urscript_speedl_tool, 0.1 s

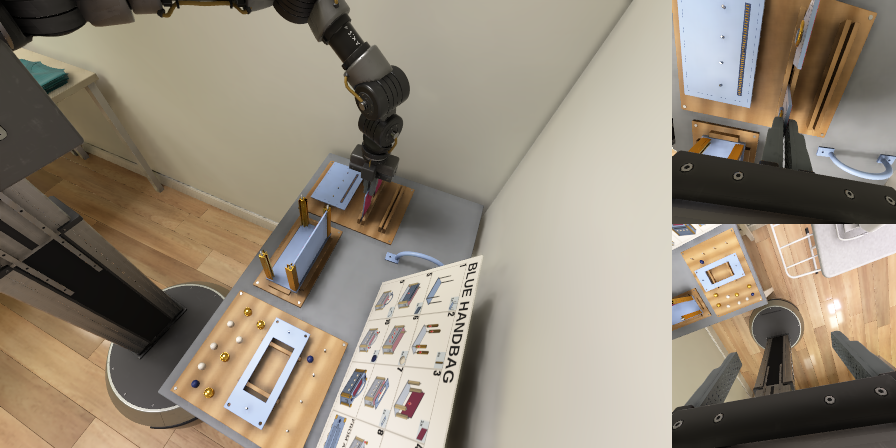R -398 219 4, 0 100 0, -53 0 -85, 110. L 104 622 553, 0 100 0, 90 0 -43, 5. Camera 735, 2 82 57, 100 -2 0

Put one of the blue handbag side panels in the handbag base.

speedl(in_tool([0.000, 0.000, 0.000, 0.00, 0.00, 0.00]), a=5) # right
rq_move(0) # right
speedl(in_tool([0.000, 0.000, 0.000, 0.00, 0.00, 0.00]), a=5) # left
rq_move(254) # left
